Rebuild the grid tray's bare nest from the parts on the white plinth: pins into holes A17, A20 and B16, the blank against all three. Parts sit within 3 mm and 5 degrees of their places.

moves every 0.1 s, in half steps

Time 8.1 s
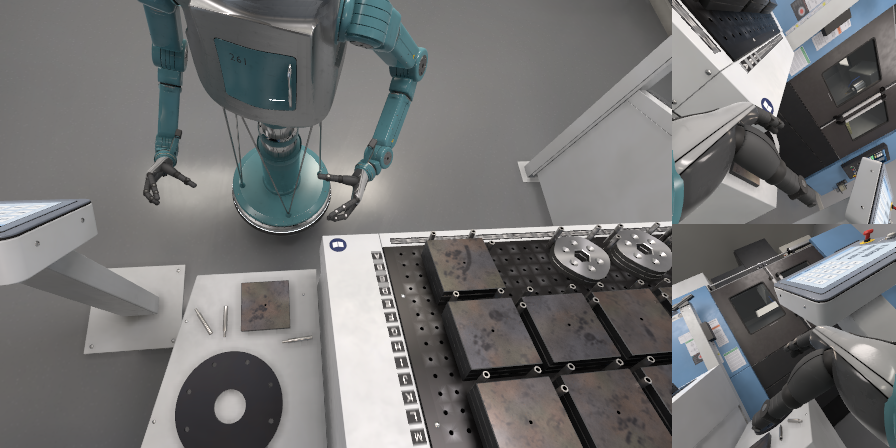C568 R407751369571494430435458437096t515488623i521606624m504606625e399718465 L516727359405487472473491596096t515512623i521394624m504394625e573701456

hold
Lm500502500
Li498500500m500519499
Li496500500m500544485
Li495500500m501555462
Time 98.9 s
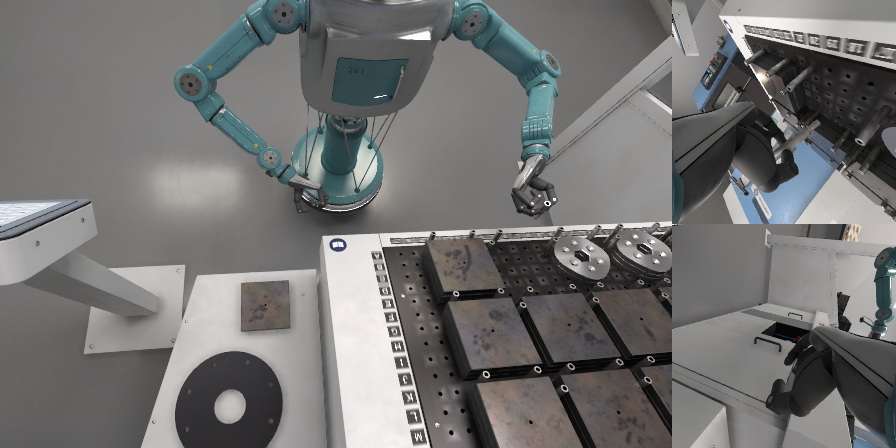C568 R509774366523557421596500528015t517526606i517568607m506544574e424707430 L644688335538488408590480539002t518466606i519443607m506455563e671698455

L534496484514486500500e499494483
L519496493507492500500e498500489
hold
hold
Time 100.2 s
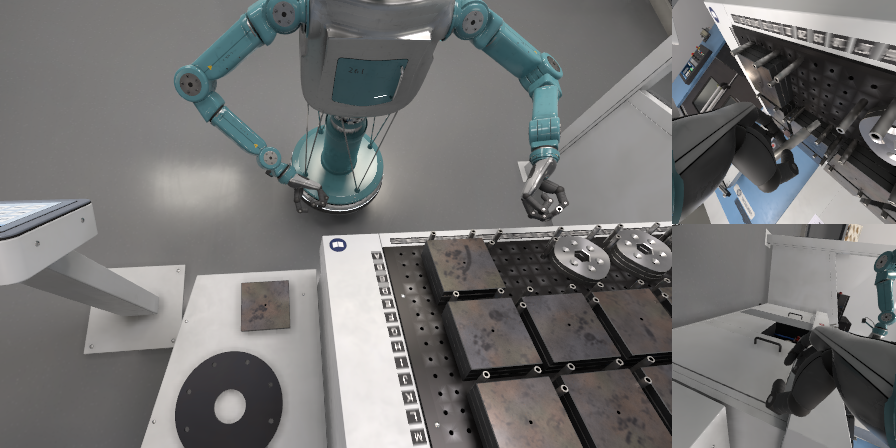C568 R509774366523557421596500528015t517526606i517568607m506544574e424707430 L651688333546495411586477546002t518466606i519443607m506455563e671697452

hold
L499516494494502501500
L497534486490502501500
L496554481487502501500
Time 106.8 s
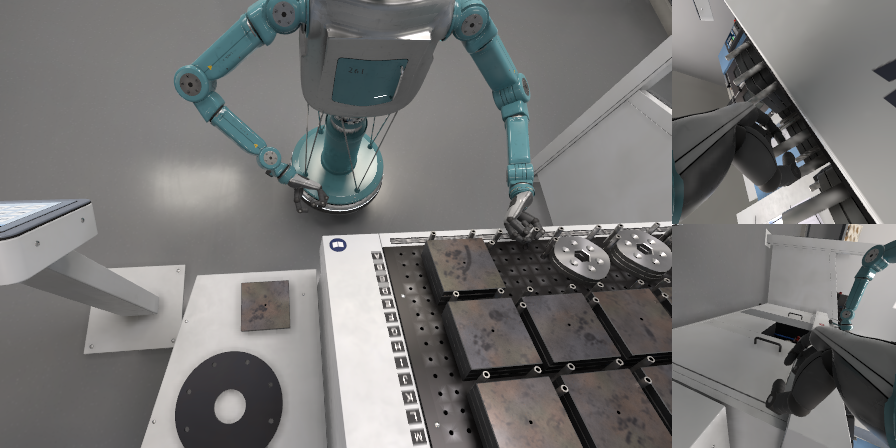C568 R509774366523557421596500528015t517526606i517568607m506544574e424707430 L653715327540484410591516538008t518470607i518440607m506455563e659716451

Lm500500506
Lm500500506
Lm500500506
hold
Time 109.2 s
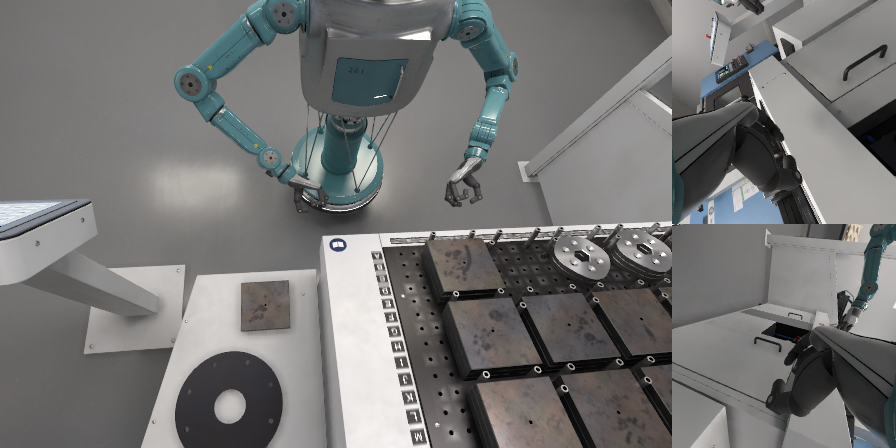C568 R509774366523557421596500528015t517526606i517568607m506544574e424707430 L619738361527528408596498527015t517475607i517432608m506456574e658719476

L441574535526522500500
L439574534525522502500
L439574532524524504500
L440576530523528505500
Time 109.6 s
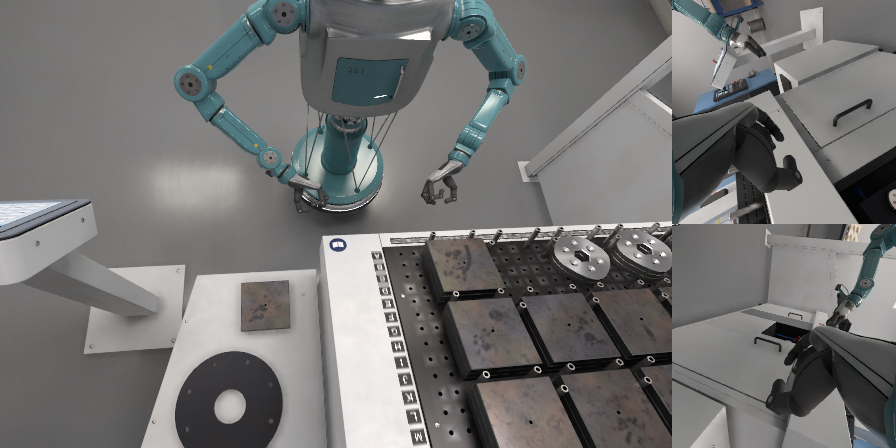C568 R509774366523557421596500528015t517526606i517568607m506544574e424707430 L605755368512545411599496511015t517475607i517432608m506456574e661717472

L442574527521528504500
L448570521517526504500
L456558516513524506500
L469544511511518505500
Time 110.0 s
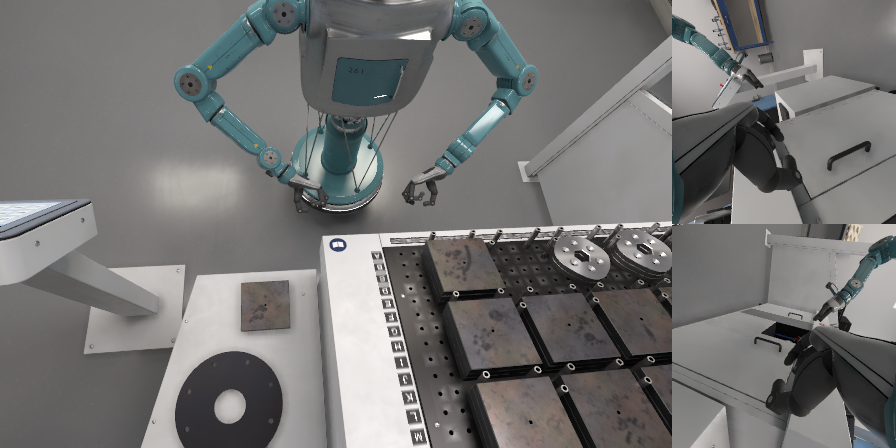C568 R509774366523557421596500528015t517526606i517568607m506544574e424707430 L593769373494555417600499492015t517475607i517432608m506456574e664712458

L484528506506512502500
L491512503
L496502502502502501500
hold
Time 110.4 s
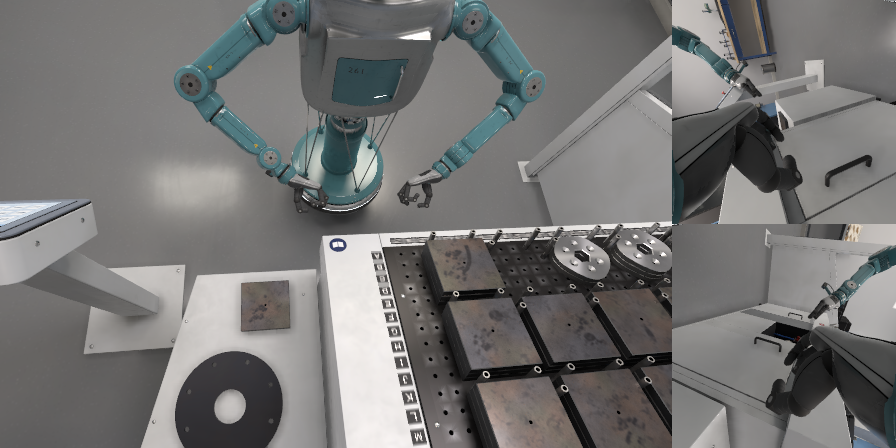C568 R509774366523557421596500528015t517526606i517568607m506544574e424707430 L591773374489557419599500487015t517475607i517432608m506456574e665709452

hold
hold
R504496498498502499500
R514490493498506496500
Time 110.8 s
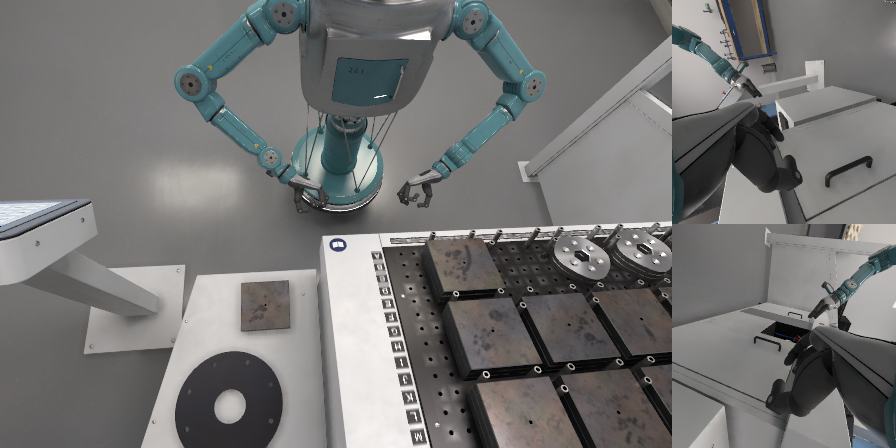C568 R509774366523557421596500528015t517526606i517568607m506544574e425707430 L591773374489557419599500487015t517475607i517432608m506456574e665708451

R527478484496510492500
R537468476493518488500
R541460470493524486500e527546518
R539456470495530485500e535556527
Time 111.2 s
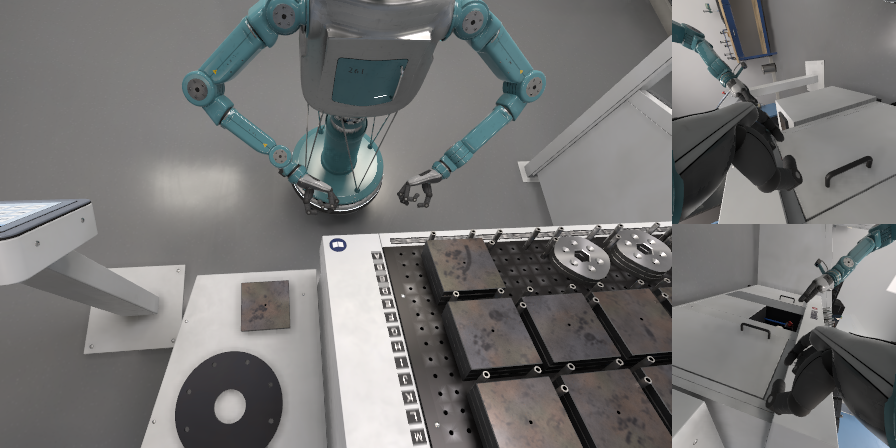C568 R517766360516552416599492514015t517526606i517568607m506544574e428713431 L591773374489557419599500487015t517475607i517432608m506456574e665708451

R526458472500536488500e539560535
R513462477507538490500e544562543
R497474486515540491500e548562555
R479488498523538494500e551558565
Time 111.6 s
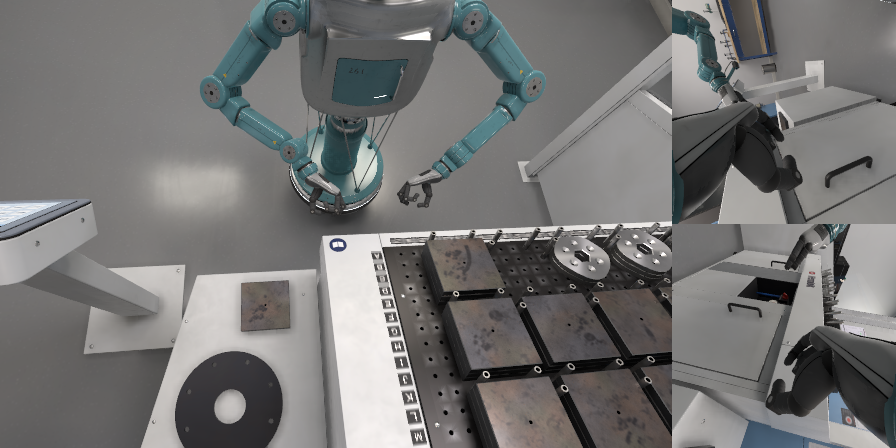C568 R518760356497558418598485486015t517526606i517568607m506544574e437725439 L591773374489557419599500487015t517475607i517432608m506456574e665709452

R465500513528534497500e551552572
R457512529532528499500e549546578
R452520540534522499500e551538579
R451524549534516499500e548528577
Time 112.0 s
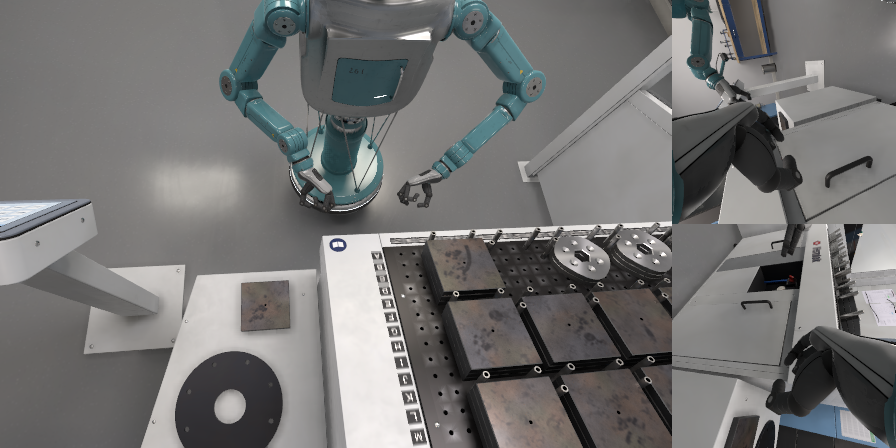C568 R508763364484575436593490466015t517526606i517568607m506544574e447734455 L591773374489557419599500487015t517475607i517432608m506456574e665709451

R455524554532510499500e542518571
R462522551526506500500e537512560
R469516544520504499500e529508547
R479510532514504500500e521506533
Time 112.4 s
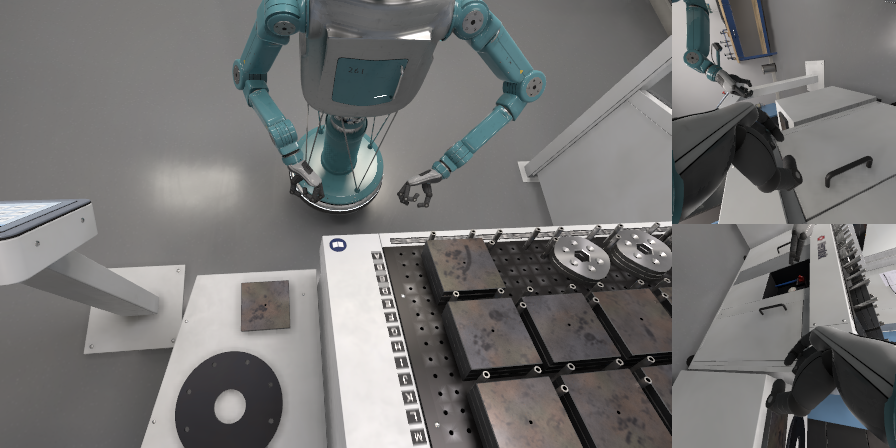C568 R500768374483585451592496461015t517526606i517568607m506544574e454737467 L591773374489557419599500487015t517475607i517432608m506456574e665708451

R488506518509502501500e512502518
R496502507e506502506
hold
hold
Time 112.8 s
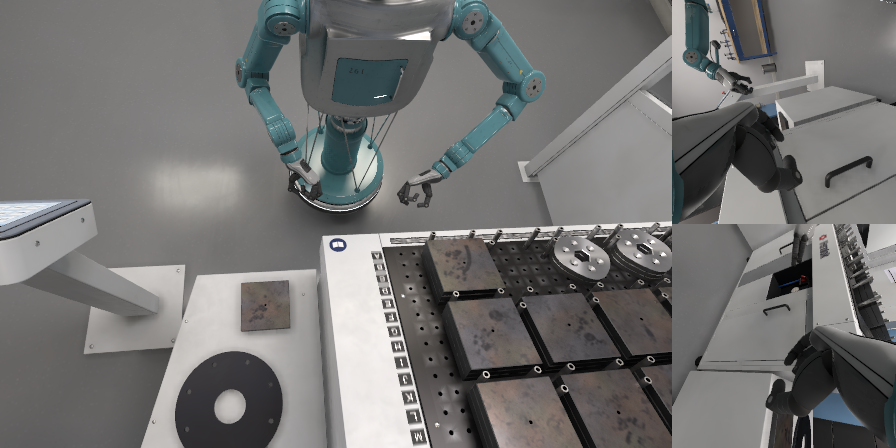C568 R499768376483587453592497460015t517526606i517568607m506544574e455737470 L591773374489557419599500487015t517475607i517432608m506456574e665709452

hold
hold
Re516504505
Re542512513
Re562516519
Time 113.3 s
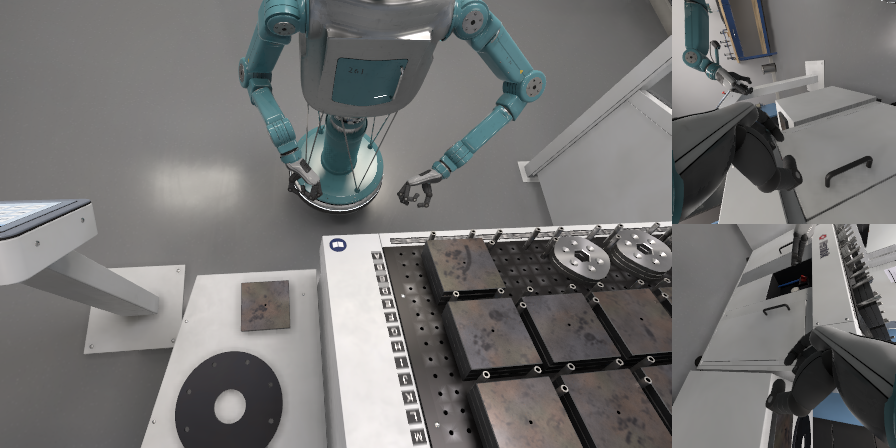C568 R499768376483587453592497460015t517526606i517568607m506544574e459738471 L591773374489557419599500487015t517475607i517432608m506456574e665708451

Re570516517
Re571512513
Re558508510
hold
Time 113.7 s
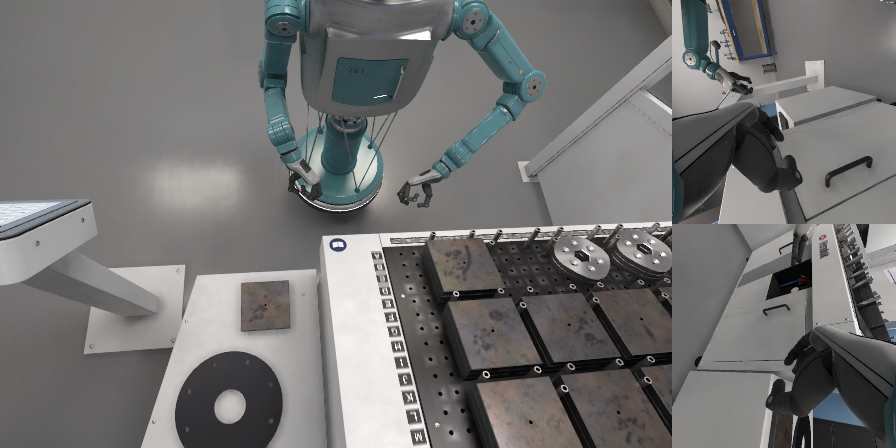C568 R499768376483587453592497460015t517526606i517568607m506544574e472741474 L591773374489557419599500487015t517475607i517432608m506456574e665708451

hold
hold
B500498501
B501492505
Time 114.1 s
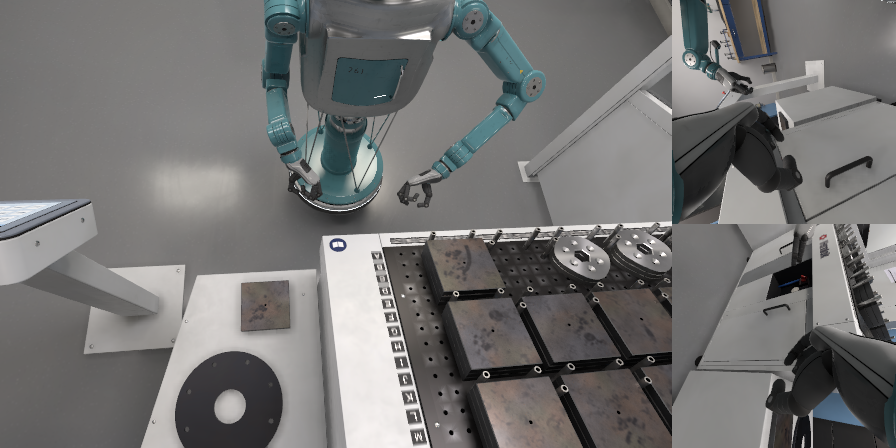C568 R499768376483587453592497460015t517526606i517568607m506544574e473741474 L591773374489557419599500487015t517475607i517432608m506456574e665708451

B503483511
B505473517
B507463523
B509455528
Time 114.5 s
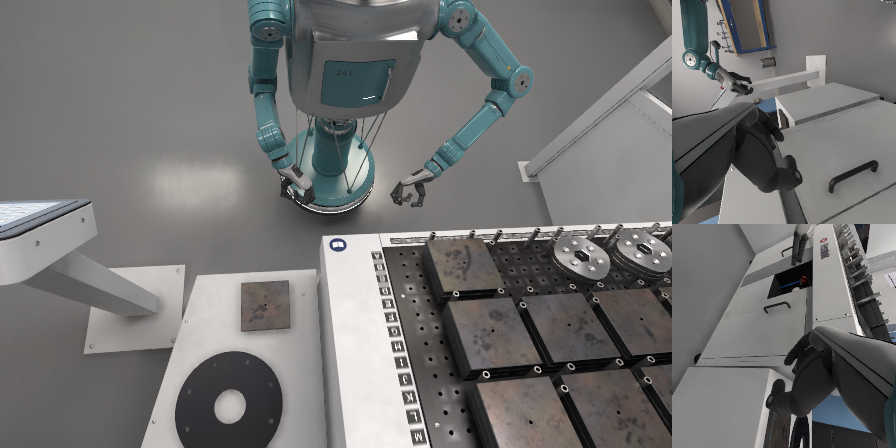C568 R493768370485587452594497466015t517526606i517568607m506544574e463741468 L584773373494557418600501493015t517475607i517432608m506456574e656708454

B510448532
B511443535
B512439539
B513436541
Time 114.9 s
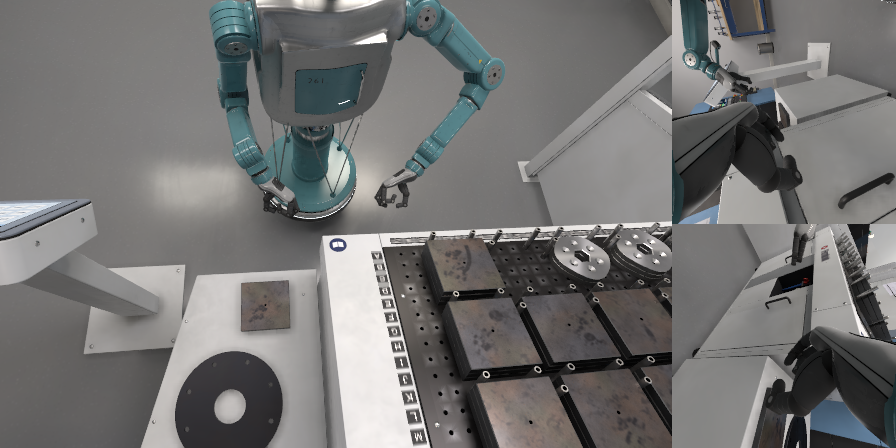C568 R481768358491587451597497476015t517526606i517568607m506544574e442741452 L571773371503557418600500504015t517475607i517432608m506456574e634708460

B514434542
B514433542
B513434541
B513437539
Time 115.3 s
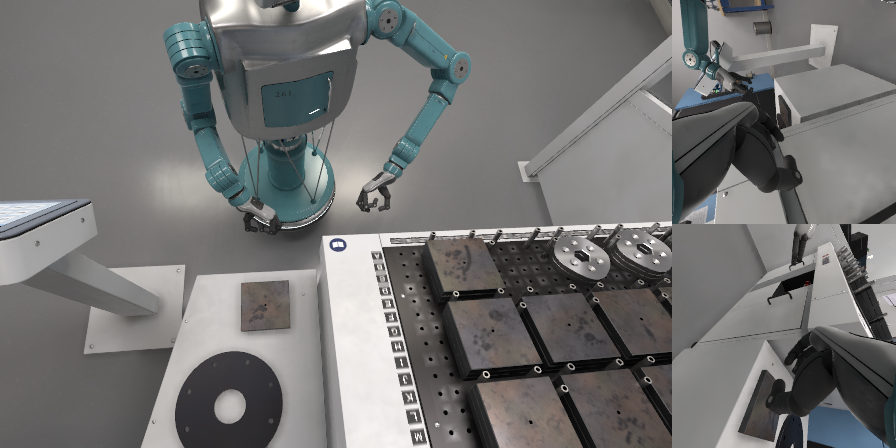C568 R469768342497587450599497489015t517526606i517568607m506544574e418741431 L557773367513557419599500517015t517475607i517432608m506456574e608708463

B512442537
B511447534
B509453529
B507461524
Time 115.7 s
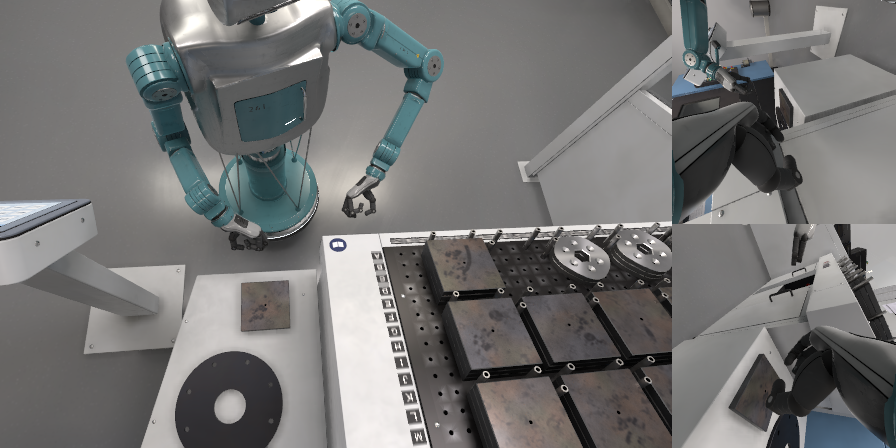C568 R461768329502587450600497499015t517526606i517568607m506544574e401741411 L546773362521557421596500526015t517475607i517432608m506456574e587708462

B505470519
L502502501 B504479514
B502488508
hold
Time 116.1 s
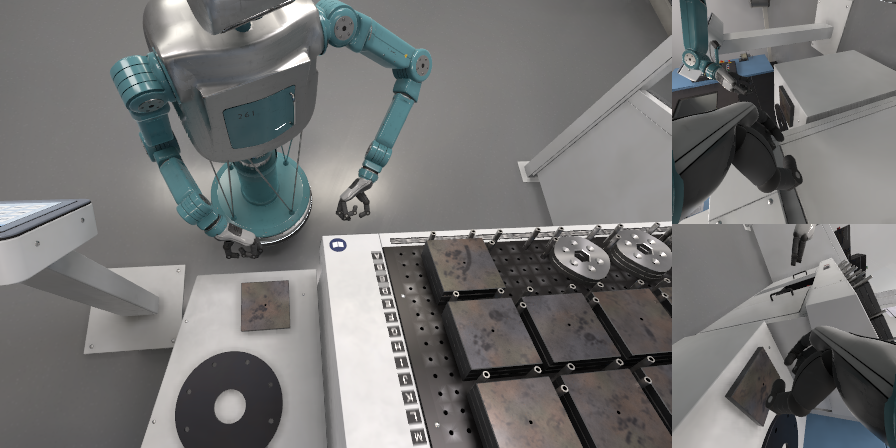C568 R459768324504587450600497502015t517526606i517568607m506544574e395741402 L543773360524558422595500530015t517475607i517432608m506456574e578708462

hold
hold
hold
hold
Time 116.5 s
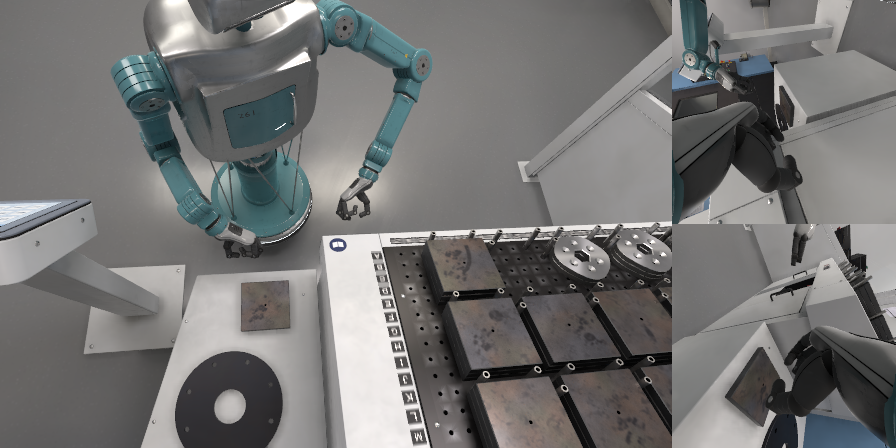C568 R459768324504587450600497502015t517526606i517568607m506544574e395741402 L543773361524557422596500530015t517475607i517432608m506456574e578708462

Li500499502m500500501
Lt501505507i499492510m499499509
Lt501518516i500479517m498488533
Lt501528516i502472514m498467546
Lt499530509i504473506m499446539
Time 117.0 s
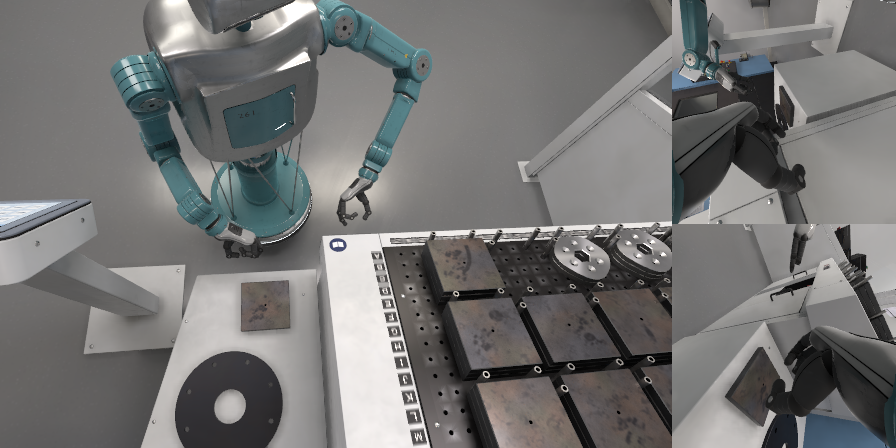C568 R459768324504587450600497502015t517526606i517568607m506544574e395741402 L543773361524557422596500530047t518491622i517411625m505446607e578708462

Lt498520502i504484500m500451519
Lt497509499i503492499m500468504
Lt498504499
Lm500494499
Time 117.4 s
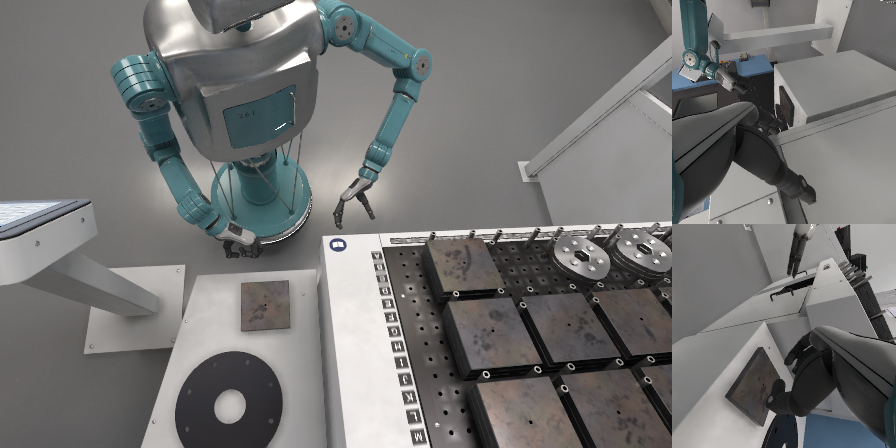C568 R459768324504587450600497502015t517526606i517568607m506544574e395741402 L543773361524557422595500530096t516510624i521395624m504397626e578708462

hold
Rt500500501i500501502m500500501 Lm500499500
Rt501495508i499507510m499501509
Rt502482516i500521517m498512533
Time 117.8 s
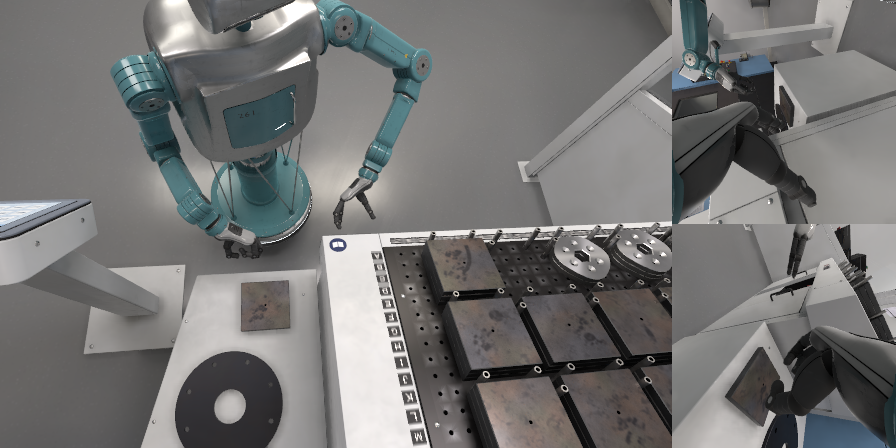C568 R459768324504587450600497502021t518523611i516573615m506544580e395741402 L543773361524557422596500530096t515512623i521395625m504393625e578708462

Rt501471516i501528514m498533546
Rt499470509i504528506m499554539
Rt498479501i504516500m500549519
Rt497490498i503507499m500532504
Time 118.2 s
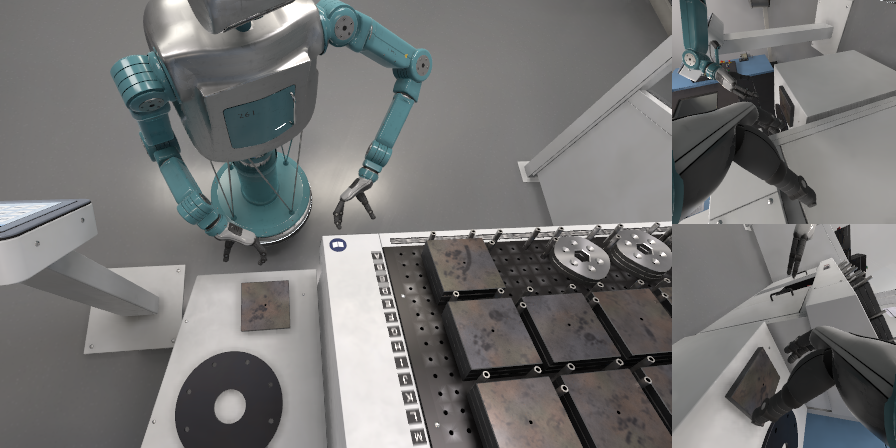C568 R459768324504587450600497502091t517492624i520604624m504592626e395741402 L543773361524557422595500530096t515512623i521395625m504393625e578708462

Rt498496499m500514500
Ri501501500
hold
hold
R507504483t500505501i500491501m500495499e493502474 L498500503499504494500t500496501i500505501m500505500
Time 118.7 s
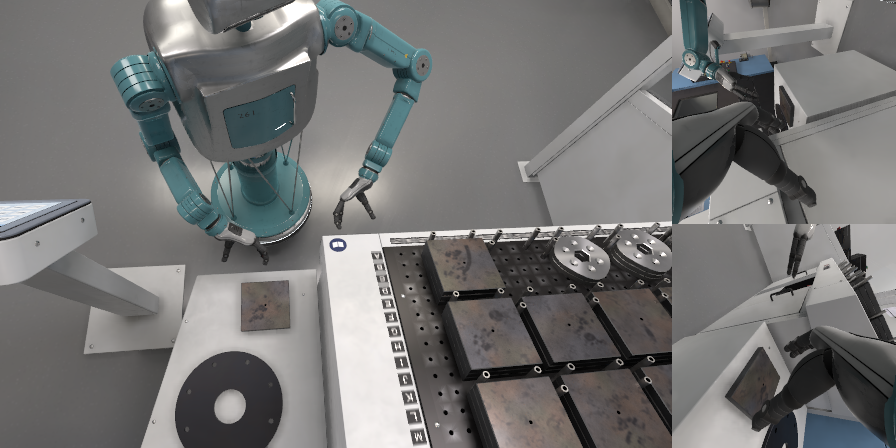C568 R459768324504587450600497502096t515488623i521606624m504606626e395741402 L543773361524557422595500530096t515512623i521395625m504393625e578708462

R512510463t500510501i500488501m500490499e486502445 L494502506499510487500t500490501i500511501m500511500
R520516441t500505502i500497501m500497500e483500420 L488504507499514480500t500488501i500511500m500512500
R522518426t500510502i500497501m500496500e498500412 L486504507498518475500t500487500m500512500
R525520414t500504500i500497500m500496500e517500416 L480506508496520469500t499488500i500507499m500512500
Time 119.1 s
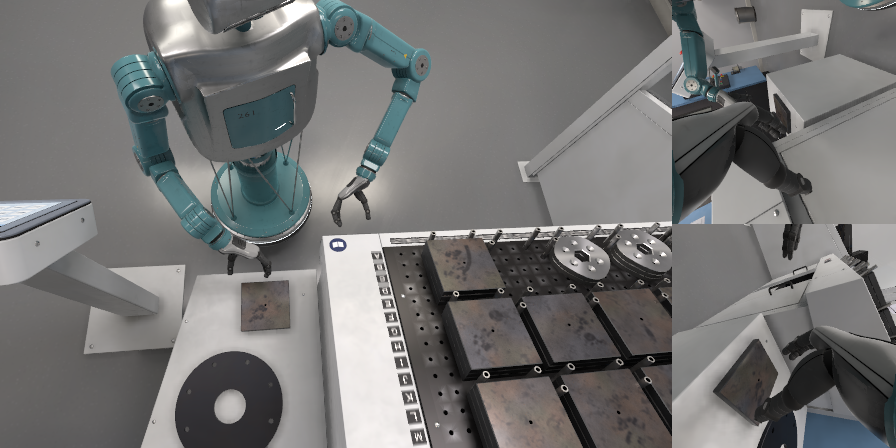C568 R463771313503587450600497502088t515496625i521599626m504600625e393741388 L541774362524553419597488521077t516499624i521408626m504406625e577709463

R528522410t500505500i500496500m500497500e533498421 L480506506496520469500t499488500i500511500m500512500
R527522408t500508500i500495500m500497500e539494423 L476508504496520469500t500487500i500512500m500512500
R527522408t500499499i500500499e542488425 L476510501495522468500t500489500i500512500m500512500
R528522406t500503500i500498500m500497500e545484424 L472512499494522470500t500499500i500501500m500501500
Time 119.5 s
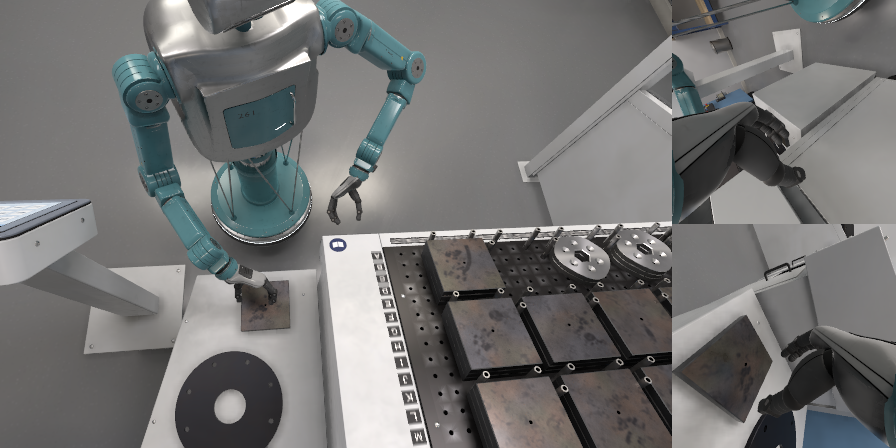C568 R468775297503587450600497502076t515504625i521592626m504596625e400740371 L537775363523546414595469509052t515486624i521420625m504420626e575713463

R527522408t500495499i500502499m500499500e547478425 L471512497494520470500t500495499i500504499m500502499
R526522417e545476431 L469512496494520470500t500498500i500504500m500503500
R524518427i500502500e542474439 L467514495494520470500t500496500
R520514444 L464516496494520470500i500501500m500501500
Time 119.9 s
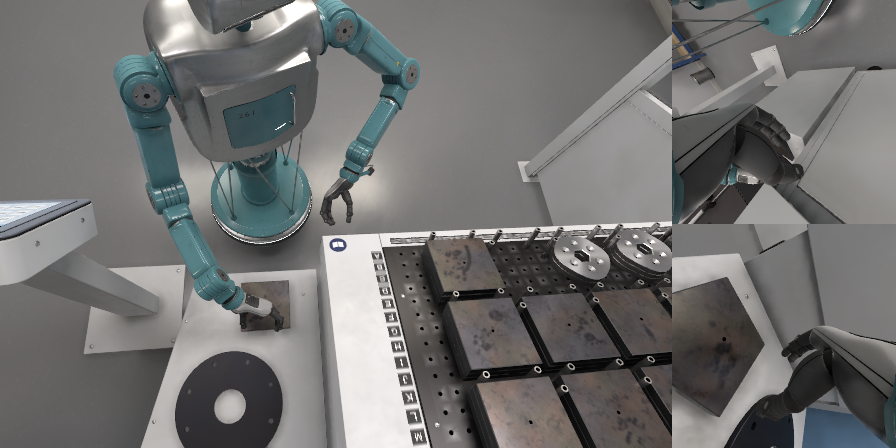C568 R473780278504587450600497502079t515500624i521594625m504594625e410735357 L531777362519537409586449497042t515482624i521425625m504424625e571718461

R515510459 L464518496494520470500t501490499i500505499m500503499
R508506481 L463518495492520468500t500499500i500501500m500501500
R503502495 L460520495492520468500t500494499i500505500m500503500
L459520497492520468500t500504501i500498501m500500501
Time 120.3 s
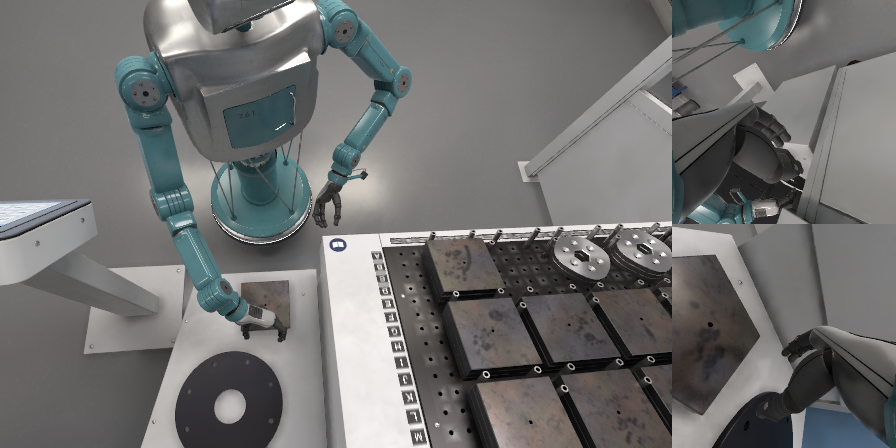C568 R476782271504587450600497502080t515499624i521595626m504594625e413732352 L522781360512528405569429488034t515477624i521429625m504427625e566723459

L458522499491520470500
R500500500 L455524499489520469500i500497500m500499500
L454524501489520469500
L453526503489518469500
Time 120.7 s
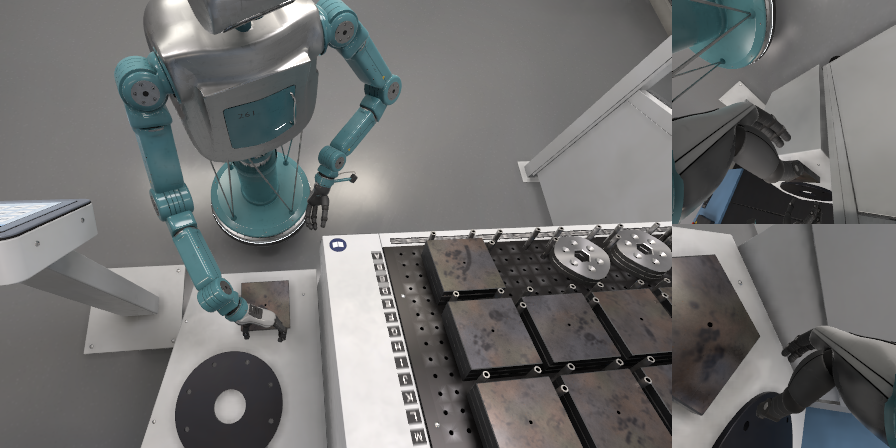C568 R476782271504587450600497502080t515499624i521595626m504594625e413732352 L512785360503519402549414485038t515479625i521427625m504427625e559729457

L453528505488518471500
L452530507486518470500
L453530510486518470500
L450530515485518471500
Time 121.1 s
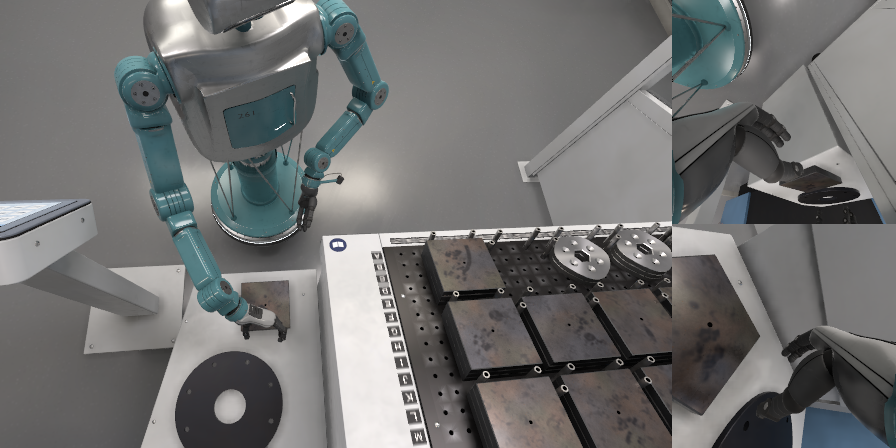C568 R476782271504587450600497502080t515499624i521595626m504594625e413732352 L502791361493510401527404489038t515480625i521427625m504427625e549735458

L450532518485518471500
L454532520487518472500
L458530520488516475500
L467524517489512481500
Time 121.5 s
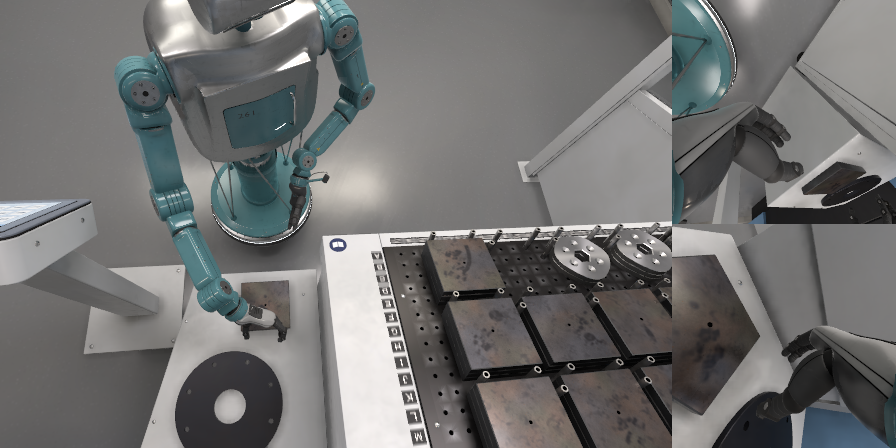C568 R476782271504587450600497502080t515499624i521595626m504594625e413732352 L492797365482503402507400496038t515480625i521427625m504427625e539739461

L477516513492508487500
L488508507496504492500
hold
hold
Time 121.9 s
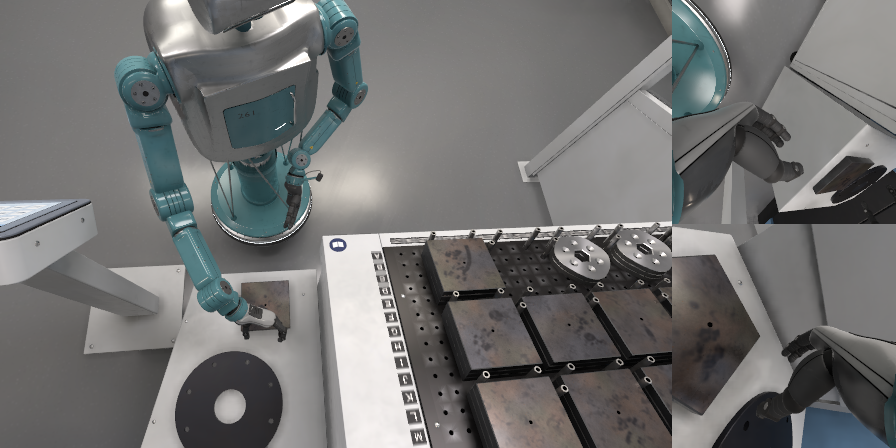C568 R476782271504587450600497502080t515499624i521595626m504594625e413732352 L489799367478500402500400500038t515480625i521427625m504427625e535740462

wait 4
L502500501
hold
hold
hold
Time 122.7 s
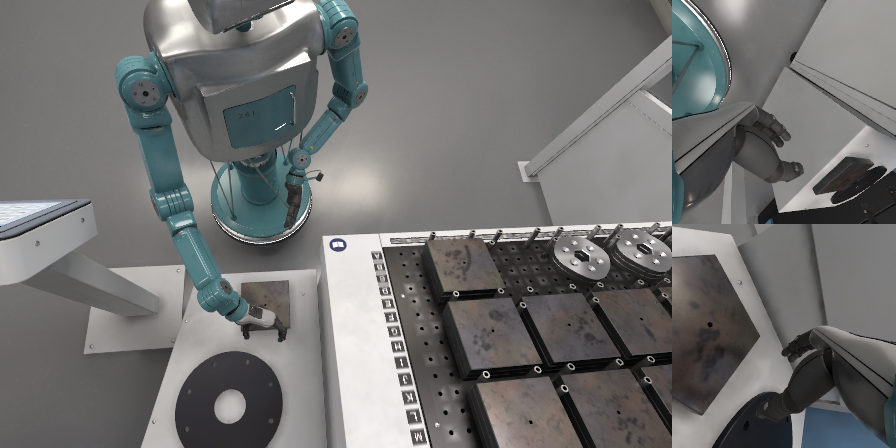C568 R476782271504587450600497502080t515499624i521595626m504594625e413732352 L489799367478500402500400500038t515480625i521427625m504427625e535740462

R499522497
R501544496
R502562497
R503564499
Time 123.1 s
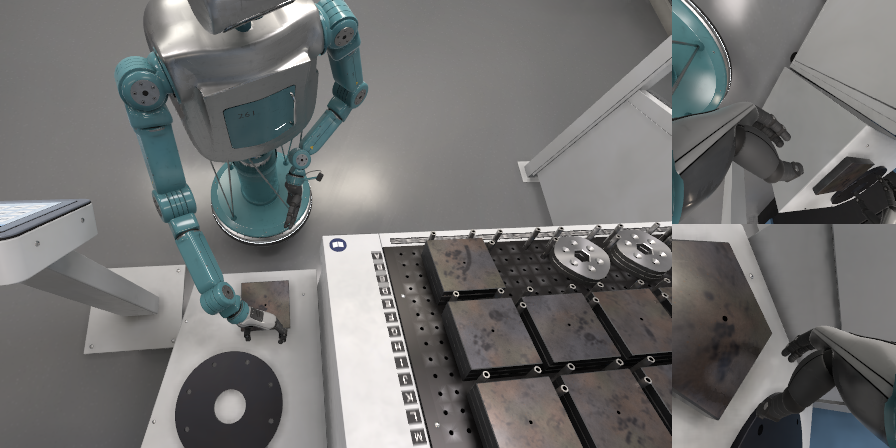C568 R476791271504587450600497502080t515499624i521595626m504594625e415732351 L489799367478500402500400500038t515480625i521427625m504427625e535740462

R500552507
R499534516
R496516524
R497504529
